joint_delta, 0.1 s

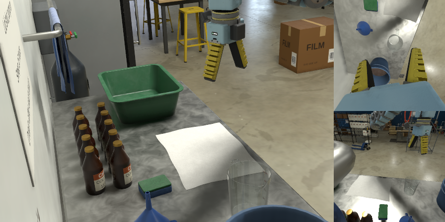R joints -56 36 -24 4 16 -39 109, 68 665 430, 0 0 -100, 0 -100 0, 92. Torso joints 432. Base. Camera -554 1423 783, 68 -60 -42, -68 -73 -7

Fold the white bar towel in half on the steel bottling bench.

R508492499505482499497500 B500500500
